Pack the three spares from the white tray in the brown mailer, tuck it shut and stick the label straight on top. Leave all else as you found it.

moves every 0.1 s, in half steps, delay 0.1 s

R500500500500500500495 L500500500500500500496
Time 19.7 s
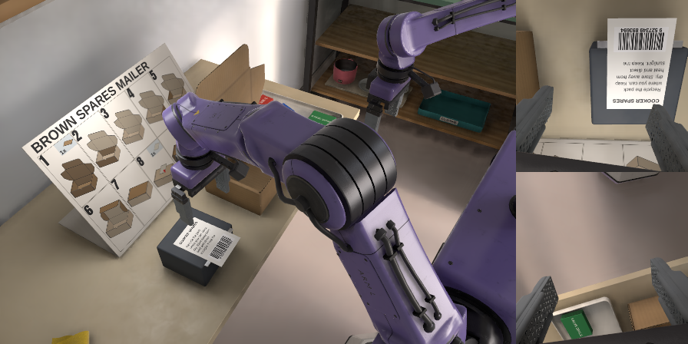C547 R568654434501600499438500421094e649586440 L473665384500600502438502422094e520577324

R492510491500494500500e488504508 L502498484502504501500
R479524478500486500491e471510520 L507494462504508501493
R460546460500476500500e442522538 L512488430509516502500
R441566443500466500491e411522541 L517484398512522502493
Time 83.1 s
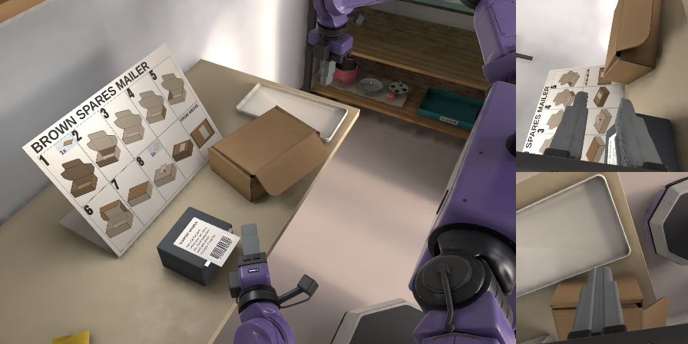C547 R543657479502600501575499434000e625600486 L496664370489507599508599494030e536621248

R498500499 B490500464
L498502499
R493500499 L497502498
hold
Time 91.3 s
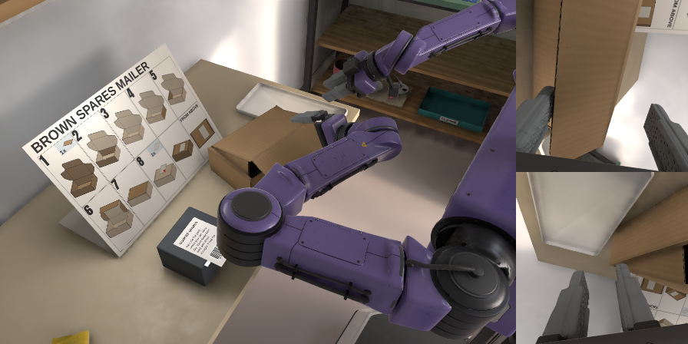C547 R542660475434569528490530405029e658613484 L524665432444554563463416539090e496624341

hold
L498488503500498500500
L495474503e500492497
L493456509e501484498
L491444511e501478496
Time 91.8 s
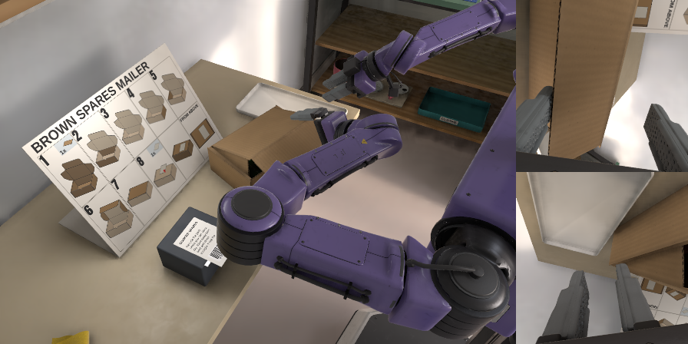C547 R542660475434569528490530405029e658613484 L524663432444554563463416539090e496623341

L488434516e502472497
L485430516e504472498
L482430519
L481432521
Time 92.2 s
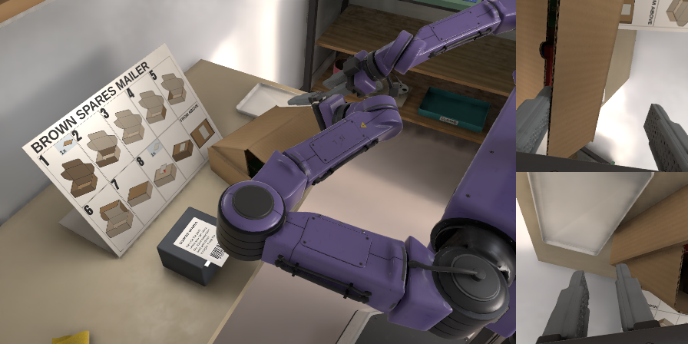C547 R542660475434569528490530405029e658614484 L522653435444554563463416539090e496619340

L479434524
R500502497503502500500 L479438524
R499510479512508497500 L483456518e501488498
R497518459527514496500 L490474510
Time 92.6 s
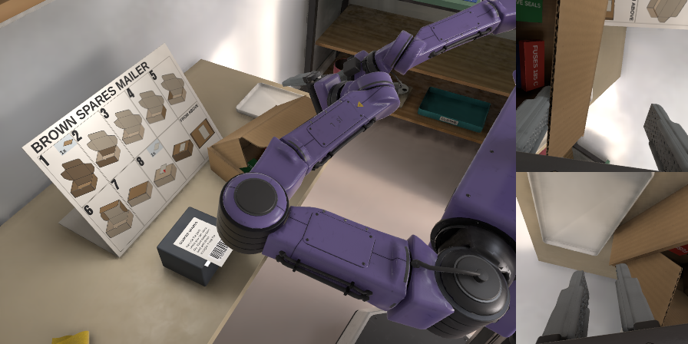C547 R542660475434569529490530405029e658614484 L519643438444554563463416539090e497615340

R495524439538520494500
R495526429545522492500
R496526425546524493500
R496526425546524493500
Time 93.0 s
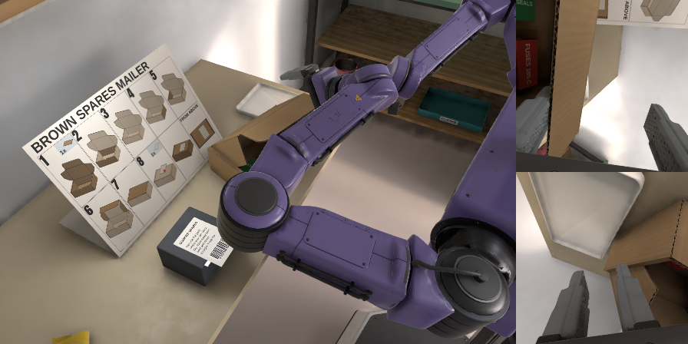C547 R542663466440564548483548414029e644606484 L518641439444554563463416539090e497614340

R497526423548524495500
R496526425548524495500
R491520434547522496500e312468386
R488512447538520500500
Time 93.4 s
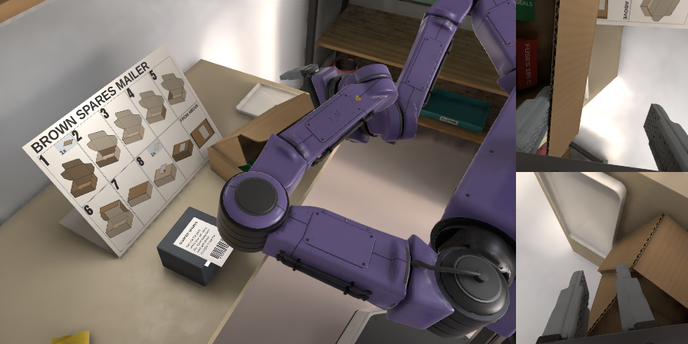C547 R542667454450552569474568431029e613596475 L518641439444554563463416539090e497614340

R487504464522516515500
R489500481502512530500
R491498493489508543500
R491496498481506546500e499504502
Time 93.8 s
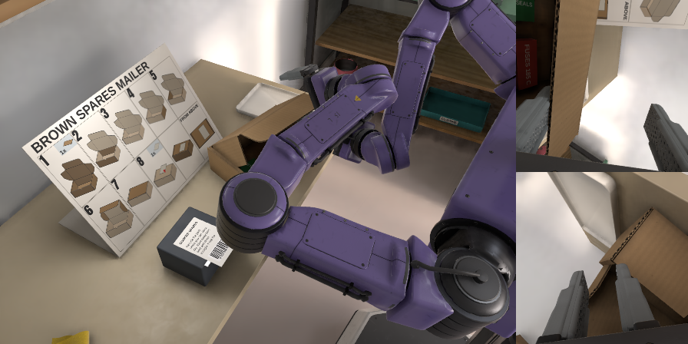C547 R540668448453540579463572442029e594593460 L518641439444554563463416539090e497614340

R490496500480504548500e502506507
R490496500479504549500e504508511
R489494501479504549500e504508508
R489494504479504549500
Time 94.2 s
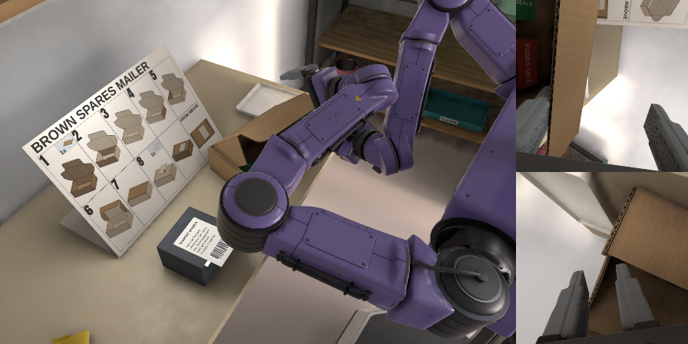C547 R539668448445535576445554436029e594594460 L518641439444554563463416539090e497614340

R489492504479502549500
R489492504480502548500e508538535
R488492503480502548500e528610584
R488492506480502545500e551662612
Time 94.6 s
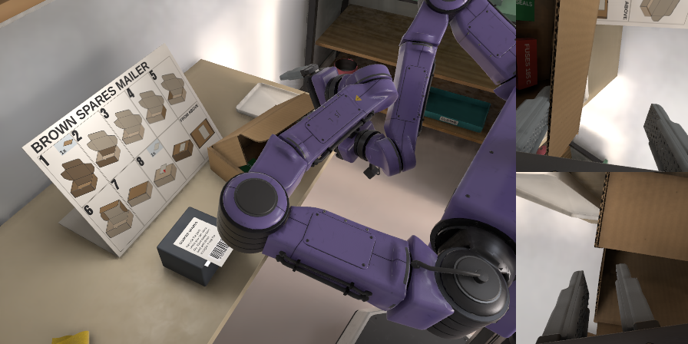C547 R538667449438528574433531432029e595595462 L518641439444554563463416539090e497614340

R488492511481504546500e562686605
R492490517481504546500e569670580
R496490515487504538500e552628547
R498492509
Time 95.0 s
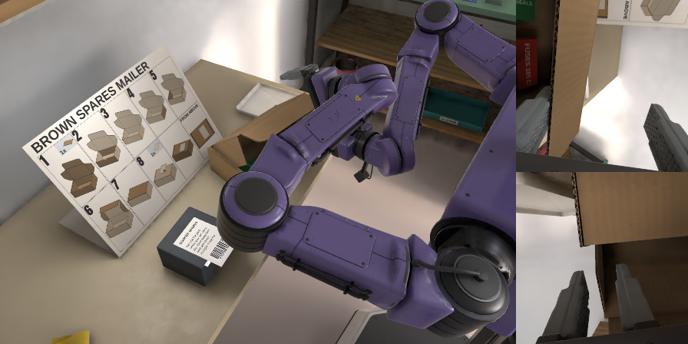C547 R536667450434522572428506431029e602619477 L518641439444554563463416539090e497614340

hold
hold
hold
hold
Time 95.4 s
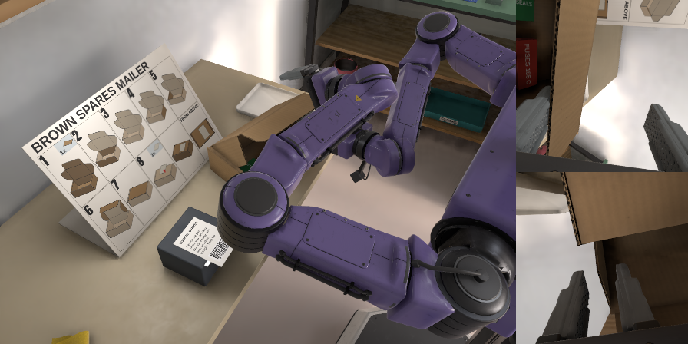C547 R536666451433518572427499432029e606629480 L518641439444554563463416539090e497614340

R484506520504498501500e509498505 Le500500500
R469512539507494501500e512486504
R459516552509494502500e512474507
R460514550507494501500e509470505
R471510533
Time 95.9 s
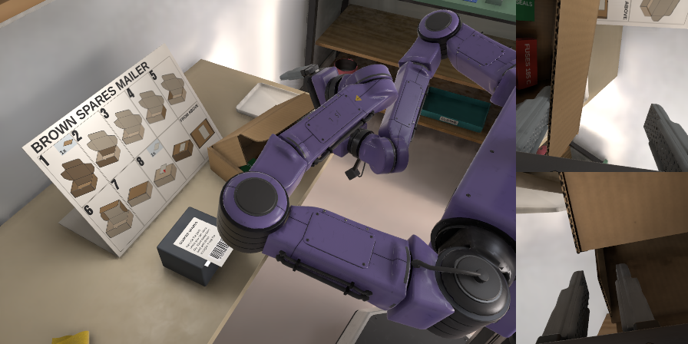C547 R533667455432515571428501431029e607627481 L518641439444554563463416539090e497614340

R483506518
hold
R499500502500500500470
hold
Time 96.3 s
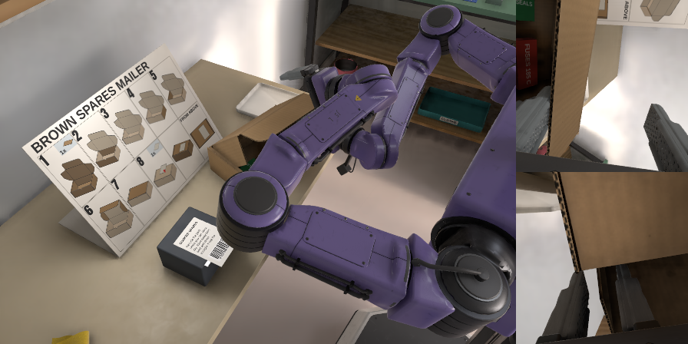C547 R529669460430514570429502430029e608625481 L518641439444554563463416539090e497614340

hold
hold
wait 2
L512496489
L523492477500500500503
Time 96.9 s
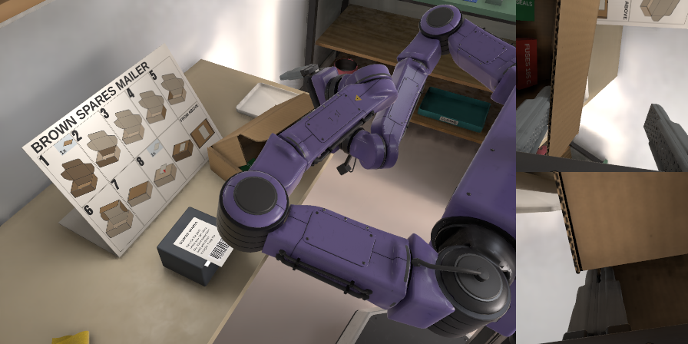C547 R529669460430514571429502430002e608625481 L518641439444554563463416539090e497614340

L536484465497500498500e503480492
L540478460491500493493e505476494
L531468471482498483500
L520458485474498474500
